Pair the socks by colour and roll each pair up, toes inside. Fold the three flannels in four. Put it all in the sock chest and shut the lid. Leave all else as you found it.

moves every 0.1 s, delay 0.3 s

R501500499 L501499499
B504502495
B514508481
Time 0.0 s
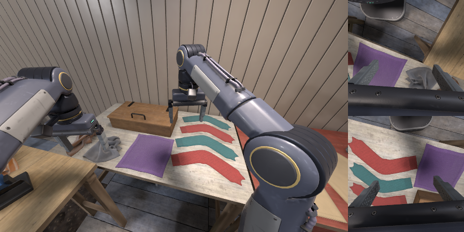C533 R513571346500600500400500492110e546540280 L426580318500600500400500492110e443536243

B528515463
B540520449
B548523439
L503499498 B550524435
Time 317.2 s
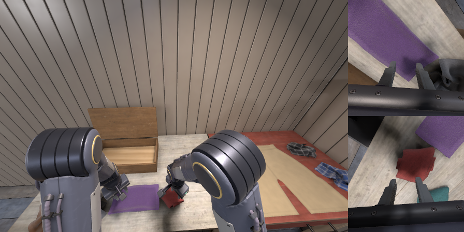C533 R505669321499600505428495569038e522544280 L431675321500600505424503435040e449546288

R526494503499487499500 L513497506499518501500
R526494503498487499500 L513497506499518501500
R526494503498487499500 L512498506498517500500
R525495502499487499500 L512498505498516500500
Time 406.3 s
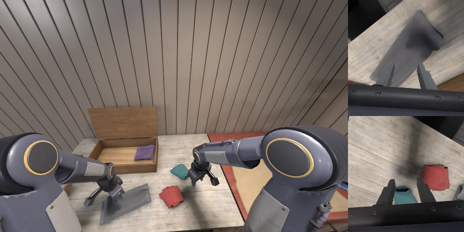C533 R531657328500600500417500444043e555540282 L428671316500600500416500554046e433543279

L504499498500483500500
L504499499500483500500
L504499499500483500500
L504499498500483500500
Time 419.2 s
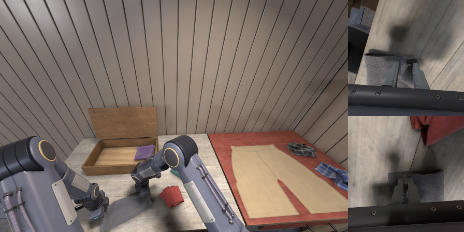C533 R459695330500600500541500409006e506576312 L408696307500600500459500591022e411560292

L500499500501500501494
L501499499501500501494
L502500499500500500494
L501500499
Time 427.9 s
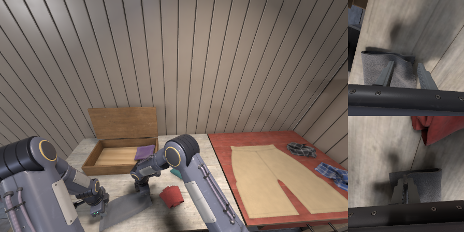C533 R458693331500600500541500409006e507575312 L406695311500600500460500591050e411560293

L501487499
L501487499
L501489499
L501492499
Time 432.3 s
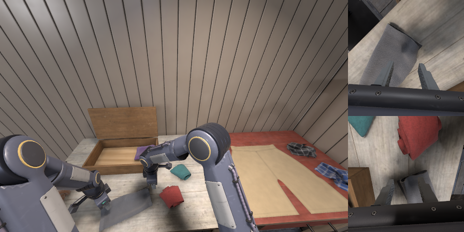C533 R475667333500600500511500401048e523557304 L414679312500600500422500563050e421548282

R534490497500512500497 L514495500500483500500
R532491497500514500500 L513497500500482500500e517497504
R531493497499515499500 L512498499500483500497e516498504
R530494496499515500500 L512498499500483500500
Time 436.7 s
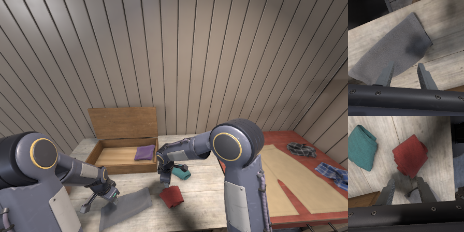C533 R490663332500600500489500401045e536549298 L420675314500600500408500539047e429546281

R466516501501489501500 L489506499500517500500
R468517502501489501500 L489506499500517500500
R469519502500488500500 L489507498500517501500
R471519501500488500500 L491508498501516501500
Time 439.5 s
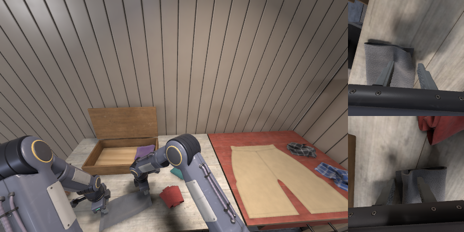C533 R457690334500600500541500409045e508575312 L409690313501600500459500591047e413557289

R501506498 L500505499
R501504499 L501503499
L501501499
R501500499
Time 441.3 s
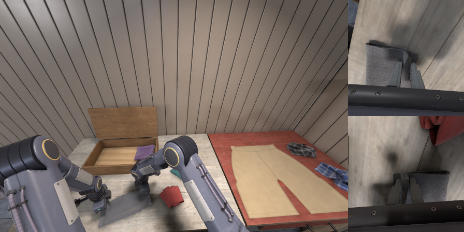C533 R457695334500600500541500409015e506578314 L408695314500600500460500591015e412560294

L500499500501500500495
R501500499 L500499500501500500495
hold
hold
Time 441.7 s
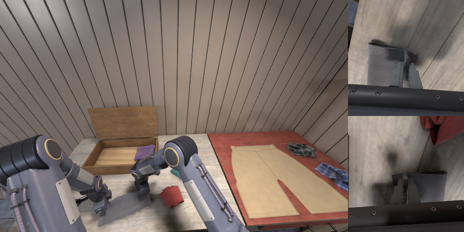C533 R457695334500600500541500409007e506579314 L408695314500600500459500591010e413561294

L501500499
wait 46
R501497499 L501497499
R502494498 L501494498
R502490497 L502490497
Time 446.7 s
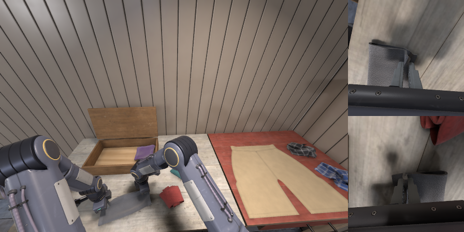C533 R457695334500600500541500409007e506579314 L408695315500600500459499591009e412560294

R502487497 L502487496
R502485497 L502486496
R501485497 L502486496499500500500
R501487497 L502487497
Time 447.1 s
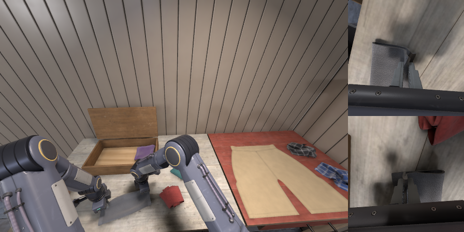C533 R457692334500600500541500409006e507577313 L408692314500600501459499591009e413559292

R501489497 L501489497
R501491498 L501491498
R501493498 L501493498
hold
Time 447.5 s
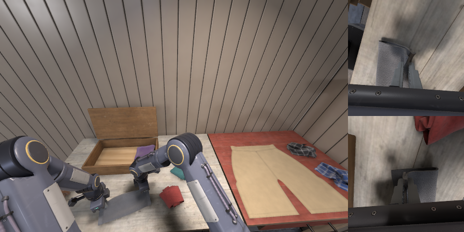C533 R458687333500600500541500409006e509573312 L408687313500600500459500591009e414555287

hold
L501499499
hold
L501499499500500500521
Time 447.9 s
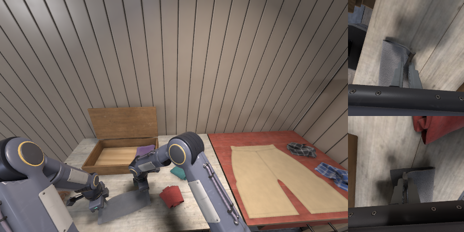C533 R458685332500600500541500409006e510571311 L408685312500600500459500591009e415553285

hold
hold
hold
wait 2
R501499499 L501499499500500500507
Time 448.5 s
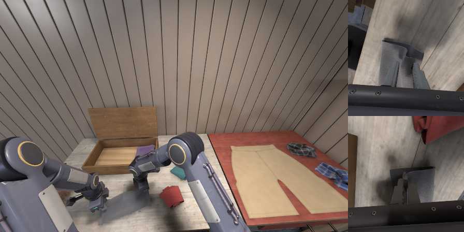C533 R458685332500600500541500409006e510571311 L408685312500600500459500591030e414553285

R501496498 L501496499
R501493497 L501494500500500500515
R501489495 L502492500e504496496
R502487494501501501500 L502493500501500500504e505496497
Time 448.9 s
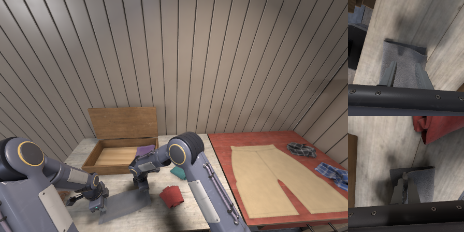C533 R458685332500600500541500409006e510571311 L408685312500600499459501591037e414553284

R502487494 L506495500e505497499
R502488495500500500500 L510497502
R501491495 L515499504
R501493497 L517500505
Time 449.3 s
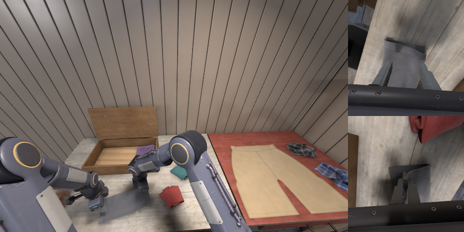C533 R458680331499600501540501408006e511568309 L409682313500600500459500591054e416551283

R501495497 L515499504
L511499502
R501498498 L506499501
L503499500
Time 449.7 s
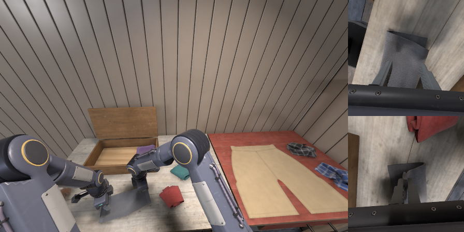C533 R458677329500600500540500409006e513566308 L415682315500600500459500591054e419551284

hold
hold
L499500501
L497500504500499500497
L496500507500498500500
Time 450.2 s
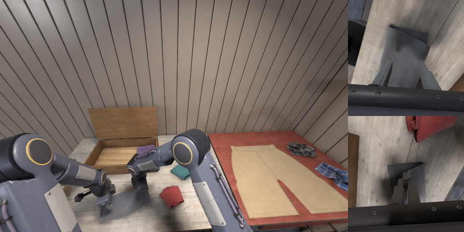C533 R458676329500600500540500409006e513565307 L417682315500600500459500591054e420551285

L494500509500497500500
L493501510500497500500
L493501510500498500500
L494500509500498501494
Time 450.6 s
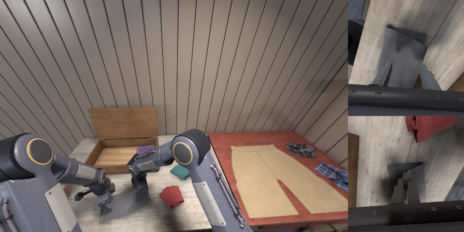C533 R458676329500600500541500409006e513565307 L415682317500600500458500591054e420551286

L495500507500497501493
L496500506
L498500504
hold
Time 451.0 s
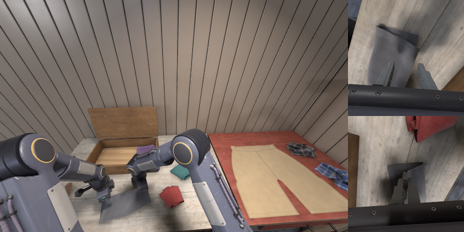C533 R458676329500600500540500409006e513565307 L412683321500600500455500589045e419553288

L500499500
hold
hold
L501502499
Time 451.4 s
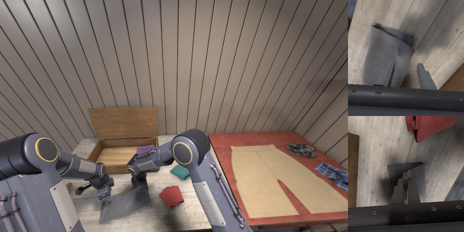C533 R458676329500600500540500409006e513565307 L411683323500600500453500588044e418554289

L501505499
L501508499500499500500
L500511499
L500512498
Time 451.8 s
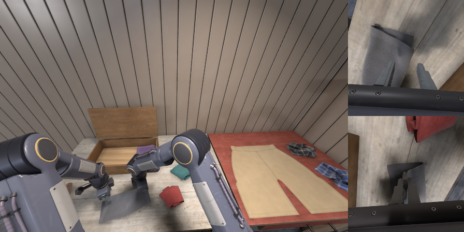C533 R458676329500600500540500409006e513565307 L411683324500600500453500588044e418554290

L500512498
L500513498
L500512499501500500500
L500511498
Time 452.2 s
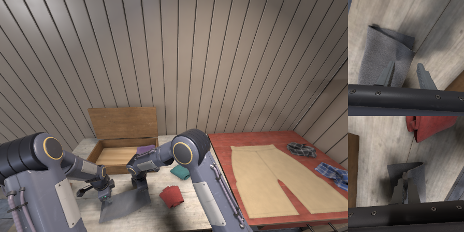C533 R458676329500600500540500409006e513565307 L410688323500600500452500588044e417557293

L500510498
L500507499
L500504500
L501502499
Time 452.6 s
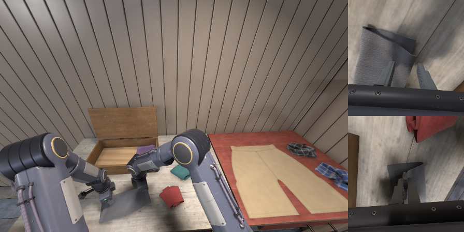C533 R458676329500600500540500409006e513565307 L410693323500600500452500588044e416561297

hold
hold
hold
L500499501500500500490
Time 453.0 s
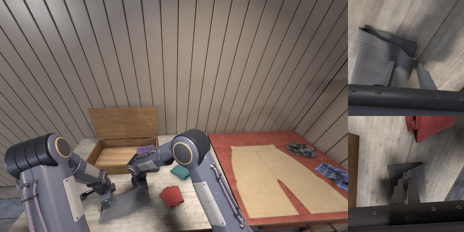C533 R458676329500600500540500409006e513565307 L410696323500600500452500588044e415563298

L498499503500500500480
L498499505
L498499505500500500469
L498499505
L498499504500500500492
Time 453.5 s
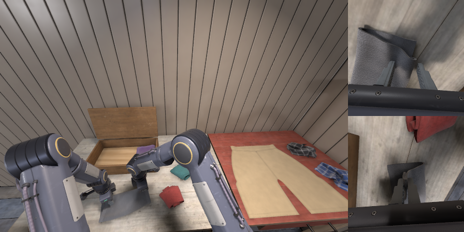C533 R458676329500600500540500409006e513565307 L409696323500600500452500588044e415563299

L498499504501500500493
L498500504501500500494
L499500502500500501494
L500500500500500501495
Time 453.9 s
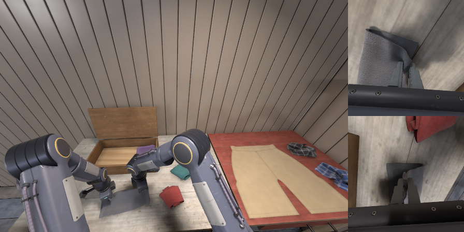C533 R458676329500600500540500409006e513565307 L408696326500600500453500588012e414564299

hold
hold
hold
hold
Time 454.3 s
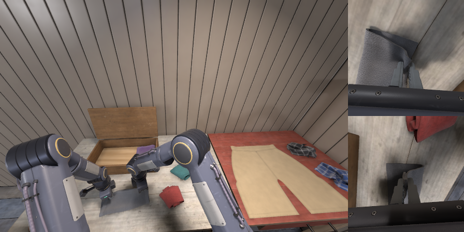C533 R458676329500600500540500409007e513565307 L408696327500600500453500588010e414564299

hold
L500497499
L501493498
L502489497
L502486496500501500500
L503484496
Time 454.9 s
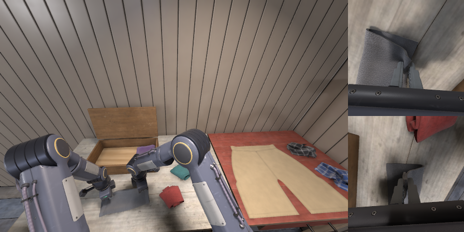C533 R458676329500600500540500409007e513565307 L407695327500600500453500588010e414564299

L503484497499502500500
L502485497
L502487497500501500500
L502491497
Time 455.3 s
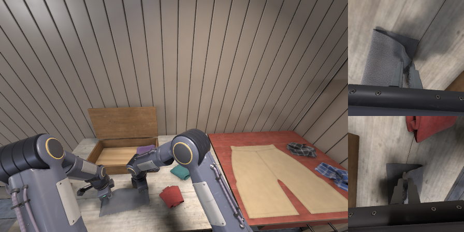C533 R458676329500600500540500409006e513565307 L408690326500600501454500589010e415560295

L502493498
hold
hold
hold
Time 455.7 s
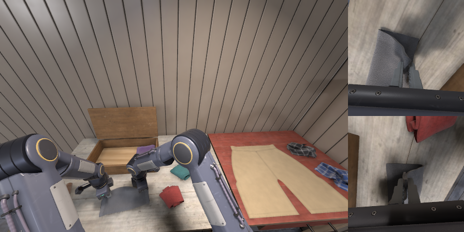C533 R458676329500600500540500409006e513565307 L409685325500600500455500589010e416556291

hold
R502497499500502500500 L501494500500502500500
R503495499500503500500 L501488500500504500500
R505491500500504500500 L502480500500506500500
R506488500500506500500 L502475500500508501500
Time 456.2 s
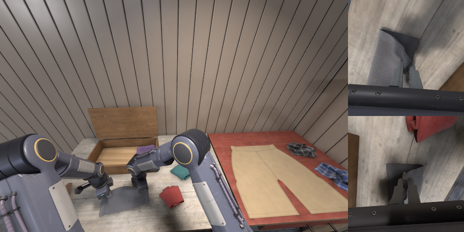C533 R458676329500600500540500408006e513565307 L409684325500600500455500589010e416556290

R506485501500507500500 L502472501500509501500
R506484502500507500500 L502473502500509500500
R506482503500507500500 L502473503500509500500
R507481503500507500500 L503474503500508500500
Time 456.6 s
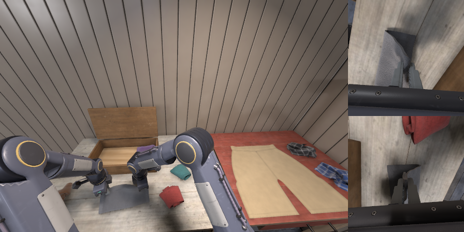C533 R460672329500600500533500406006e515563306 L409676325500600500464500593010e416552284

R508477505500506500500 L504474505500507500500
R509473508500506500500 L505472508500506500500
R509469511500506500500 L506471511500505500500
R510467514500505500500 L506471514500505500500
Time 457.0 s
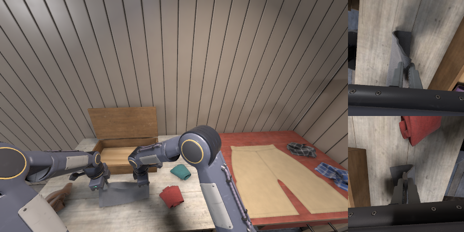C533 R462665331500600500524500403006e518559304 L410665327500600500476500597010e417547276

R509468516500505500500 L506474516500506500500
R508470518500506500500 L505476518500506500500
R507475518500506500500 L504480518500505500500
R505481519500505500500 L503484518500505500500
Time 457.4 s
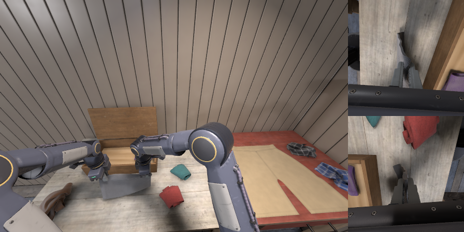C533 R466652336500600500516500401006e524555302 L411653332500600500484500599010e418545272

R502487520 L501489519
R501493520501502500500 L500494520
R500496521 L499496522500501501500e505506519
R500496522 L499496522
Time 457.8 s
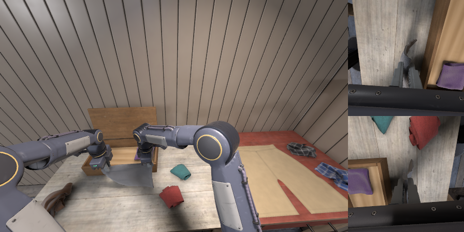C533 R467642344500600500508500400006e527554302 L413645340500600500492500600010e419546273

R500497521 L500496521
R500498520 L499498519
R500499515 L499499514
R500499510 L500499510
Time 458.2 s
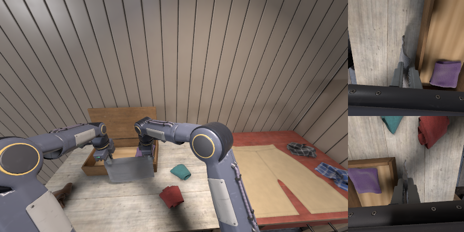C533 R467641354499600500507500400006e526557306 L412644350500600500493500600009e420548280

R501499504 L500499505
hold
R502499499500500500500
hold
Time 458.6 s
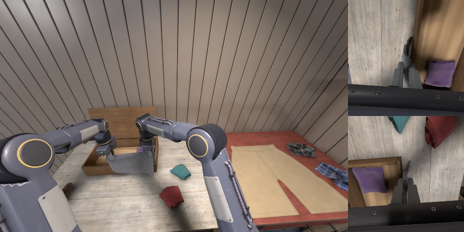C533 R466640360500600500507500400006e524561309 L412644356500600500493500600009e421551285

R501499499
hold
L501499499500500500500
hold
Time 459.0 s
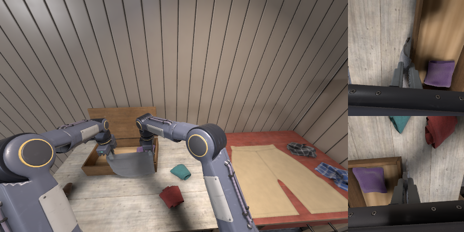C533 R466640360500600500507500400006e524561309 L412644356500600500493500600009e421551286

hold
hold
hold
hold
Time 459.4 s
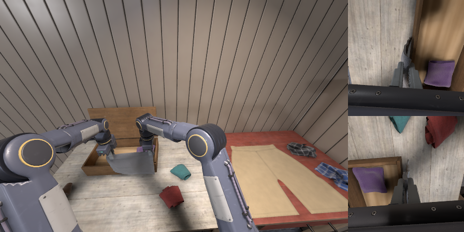C533 R466640360500600500507500400006e524561309 L412644356500600500493500600009e421551286

hold
hold
hold
hold
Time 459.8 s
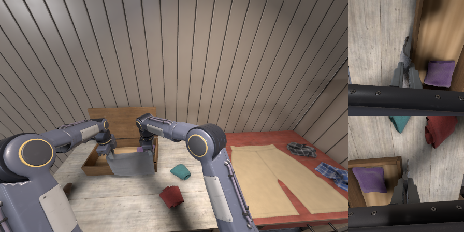C533 R466640360500600500507500400006e524561309 L412644356500600500493500600009e421551286

hold
hold
hold
hold
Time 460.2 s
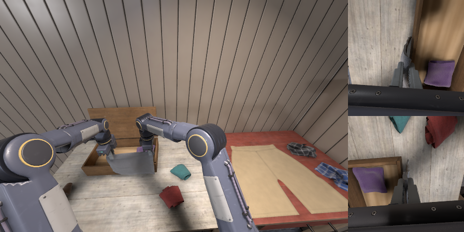C533 R466640360500600500507500400006e524561309 L412644356500600500493500600009e421551286

hold
hold
hold
hold
